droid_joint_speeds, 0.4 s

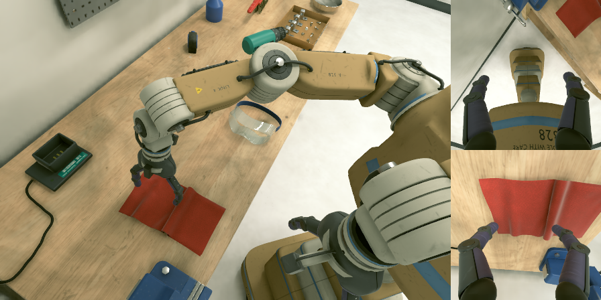R joints 100 14 -117 35 -72 29 -24, 566 -288 63, 13 13 -98, -76 65 -1, 95, tips 0 -57 147, 0 55 147. L joints 148 -14 -117 75 -63 63 -89, 347 5 277, 0 0 -100, 0 -100 0, 126, tips 0 75 146, 0 -74 147. Torso joints 503. Camera 536 38 709, -22 -52 -82, -96 27 9

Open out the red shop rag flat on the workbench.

[0.18, -0.16, -0.14, 0.50, -0.05, 0.03, -0.06, 0.47, 0.000, 0.023, 0.000, 0.000, -0.036, -0.001, 0.00, -0.01, 0.00, -0.01, 0.00, 0.01, 0.00, 0.00, 0.000, 0.000, 0.000, 0.000, 0.000, 0.000, -0.001]
